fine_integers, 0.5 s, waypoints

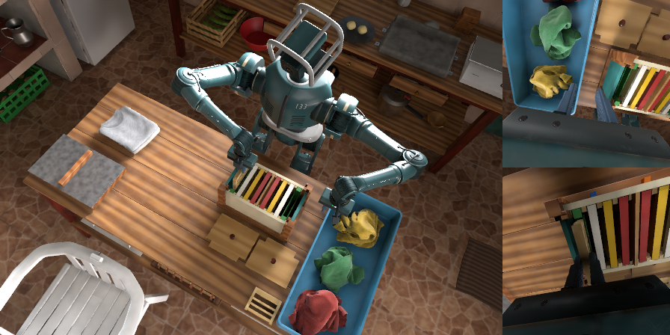R 373 -53 234, 0 1 -100, 1 100 1, 13. L 402 335 303, 0 0 -100, -1 -100 0, 36. Base. Camera 1020 252 1548, -45 -18 -88, -47 88 6
37311,-5279,23381,100,31386,119,1283,40180,33468,30282,-31391,189,75,3570,0,0,0

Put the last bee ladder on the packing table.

38114,-5987,29150,1689,31410,200,0,40158,33453,30297,-31390,190,73,3570,17,17,0
